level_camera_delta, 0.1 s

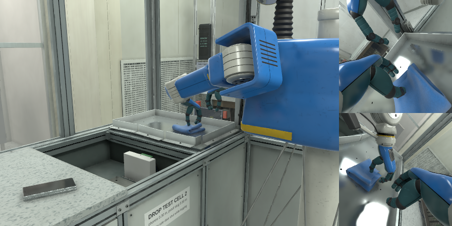R 223 300 1476, -3 100 4, -63 -5 78, 30, tips 15 24 124, 21 69 125, 4 70 125. L 121 380 1490, -2 100 -2, -79 -3 -61, 44, tips 15 -17 124, 21 -77 126, 4 -76 125. Base. Camera 418, 0 21 98, 100 1 0

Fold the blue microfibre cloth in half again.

R500500500500500500501t500500501i500500500m500500500 L499508500500500500501t500501500i500500500m500500500 B500500500
